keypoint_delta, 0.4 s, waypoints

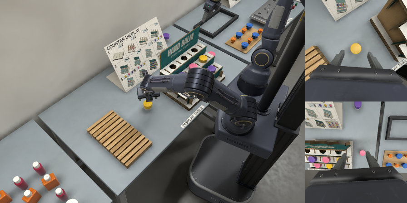R 314 856 1325, -16 98 12, 59 0 81, 61. L -26 1055 880, -4 91 40, 99 -1 13, 73. Base. Camera 1183, 0 78 63, 100 0 0

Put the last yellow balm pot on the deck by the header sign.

R500500499499500501499500501 L496517510505499495504497512 B500500500
